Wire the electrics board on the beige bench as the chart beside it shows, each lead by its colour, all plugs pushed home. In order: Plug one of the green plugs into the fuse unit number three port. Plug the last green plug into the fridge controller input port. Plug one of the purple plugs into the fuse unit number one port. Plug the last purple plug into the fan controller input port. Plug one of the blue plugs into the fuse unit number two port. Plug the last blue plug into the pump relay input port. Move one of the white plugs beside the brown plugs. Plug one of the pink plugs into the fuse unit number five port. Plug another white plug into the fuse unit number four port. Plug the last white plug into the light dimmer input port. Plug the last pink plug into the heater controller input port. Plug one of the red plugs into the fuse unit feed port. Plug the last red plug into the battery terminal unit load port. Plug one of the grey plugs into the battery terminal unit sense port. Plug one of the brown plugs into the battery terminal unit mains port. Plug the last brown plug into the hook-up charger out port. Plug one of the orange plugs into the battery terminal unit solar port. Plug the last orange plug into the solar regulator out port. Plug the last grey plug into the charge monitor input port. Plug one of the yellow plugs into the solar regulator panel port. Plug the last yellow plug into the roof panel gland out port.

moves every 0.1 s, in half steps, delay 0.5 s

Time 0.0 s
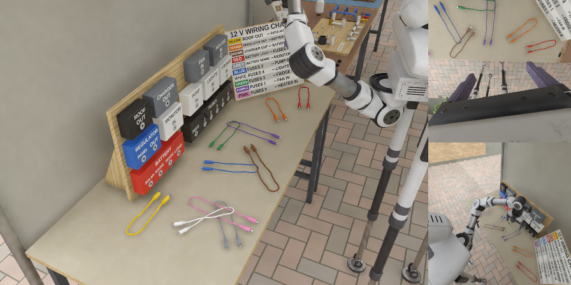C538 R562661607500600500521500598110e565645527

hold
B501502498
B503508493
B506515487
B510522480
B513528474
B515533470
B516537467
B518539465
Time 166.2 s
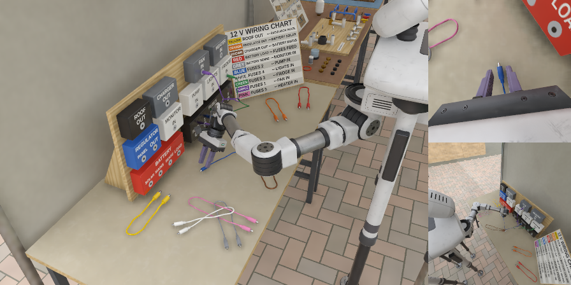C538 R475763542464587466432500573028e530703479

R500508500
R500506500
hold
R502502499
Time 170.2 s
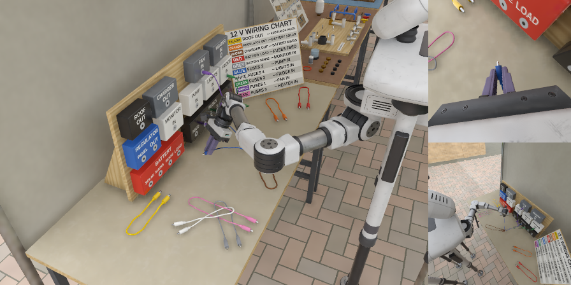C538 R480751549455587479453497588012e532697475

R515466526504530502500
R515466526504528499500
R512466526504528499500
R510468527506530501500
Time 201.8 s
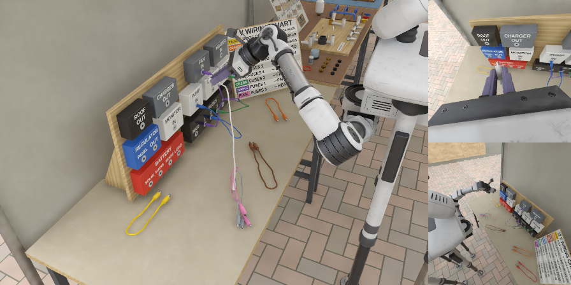C538 R490655519422562509512500599012e572662443

R508500497500500500500
R521500494
R537500490e528498484
R548500487
R555502486
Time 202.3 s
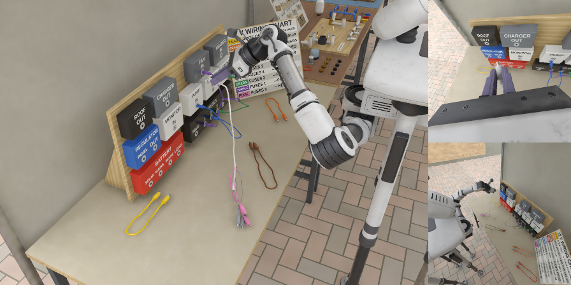C538 R490655519422562510512500599012e568666444

R556504485
R558504487
R558504487
R555504484
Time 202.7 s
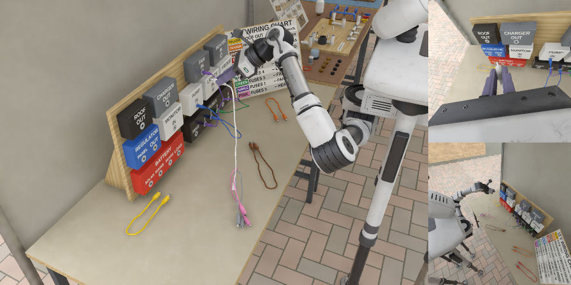C538 R495655517422562510512500599012e568668442

R554506485
R552506486
R552504486
R545502486
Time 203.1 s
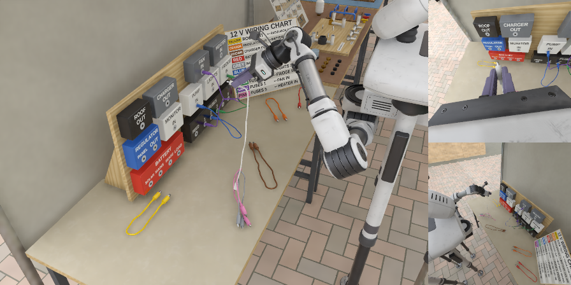C538 R508656514422562510512500599012e576670438

R534504489
R519504496
hold
hold
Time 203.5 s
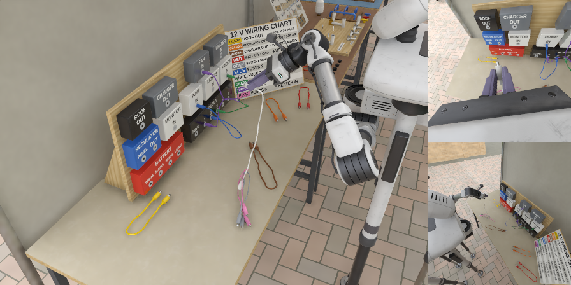C538 R519657511422562510512500599012e582673434

R500500500
hold
hold
hold
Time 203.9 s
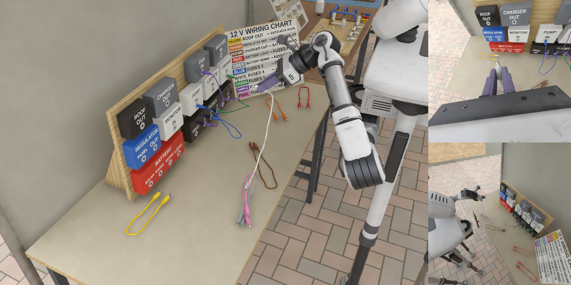C538 R526658509422562510512500599012e586675432

hold
R490498500
R477498502500502500500
R464500505500504500500
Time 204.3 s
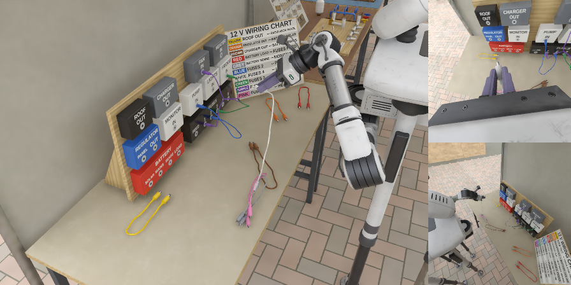C538 R526658509422562510512500599012e587675432

R455498506500504500500
R450498507500504500500
R449498506500504500500
R449498506500504500500
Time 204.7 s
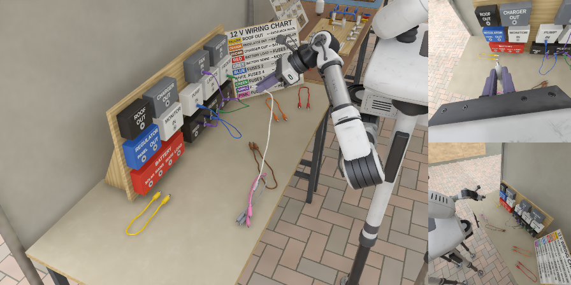C538 R524657509422562510513500599012e586675432

R449498506500504500500
R450496507500504500500
R450496507500504500500
R449498506500504500500
